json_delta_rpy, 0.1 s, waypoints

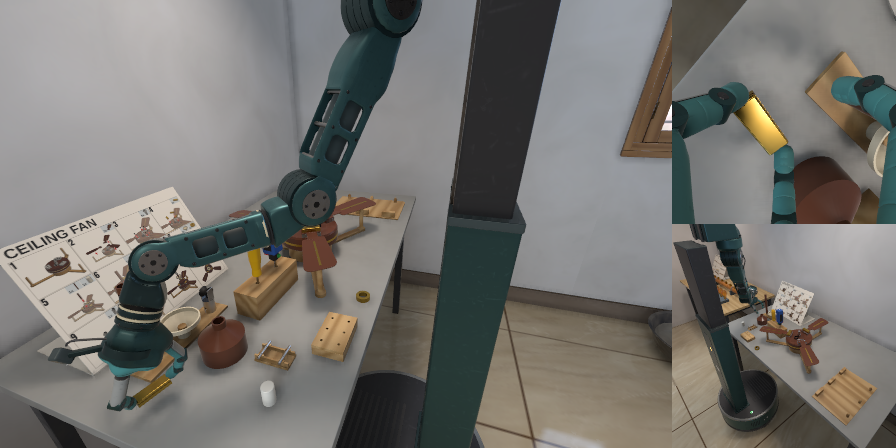R 409 362 779, 33 -8 -94, 28 -95 17, 70, tips 0 -40 153, 43 25 152, -36 21 154. Base. Camera -65 596 1249, 34 -85 -41, -93 -36 -3

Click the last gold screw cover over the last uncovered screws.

{"arm": {"position": {"x": -0.1, "y": -0.4, "z": 25.2}, "grip": 0.38, "thumb": {"thumb_x": 0.0, "thumb_y": 5.5, "thumb_z": -1.0}, "index": {"index_x": 0.1, "index_y": 0.5, "index_z": 0.0}, "middle": {"middle_x": 7.7, "middle_y": -4.6, "middle_z": -1.5}}, "base": {"forward": -0.1, "left": 0.0, "turn_left": 0.0}}
